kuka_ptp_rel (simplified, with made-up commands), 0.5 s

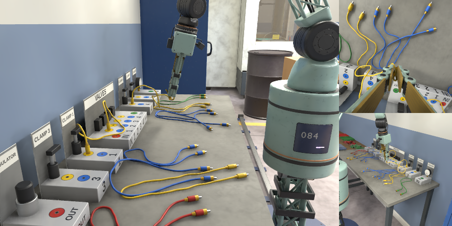R joints 87 24 141 -40 2 32, 53 -546 982, -1 -22 -98, 98 18 -6, 12. Torso joints 155. Camera 1160 -372 1249, -94 -16 -31, -17 99 -1

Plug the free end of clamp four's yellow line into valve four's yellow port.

PTP_REL {A1 -8.96, A2 -0.39, A3 -1.82, A4 -33.35, A5 8.43, A6 38.75}
GRIP(0.0)
